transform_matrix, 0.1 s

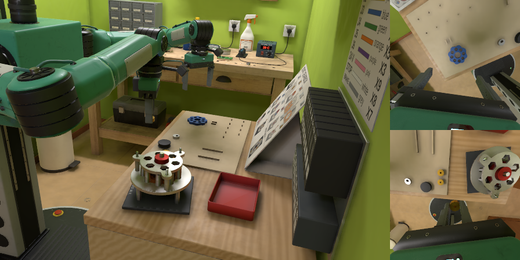R 478 -73 160, 0 -1 -100, 22 -97 1, 23. L 535 322 156, 0 0 -100, -64 -77 0, 110. Camera 766 -878 503, -17 90 -41, 98 21 6
right matrix: 0.975 0.223 -0.001 0.478 0.223 -0.975 -0.006 -0.073 -0.003 0.006 -1.000 0.160; gripper: 0.023
left matrix: 0.767 -0.641 -0.005 0.535 -0.641 -0.767 0.000 0.322 -0.004 0.003 -1.000 0.156; gripper: 0.110

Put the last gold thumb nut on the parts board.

right matrix: 0.993 0.122 -0.002 0.475 0.122 -0.993 0.002 -0.043 -0.002 -0.002 -1.000 0.141; gripper: 0.017
left matrix: 0.767 -0.641 -0.005 0.534 -0.641 -0.767 -0.001 0.322 -0.003 0.004 -1.000 0.156
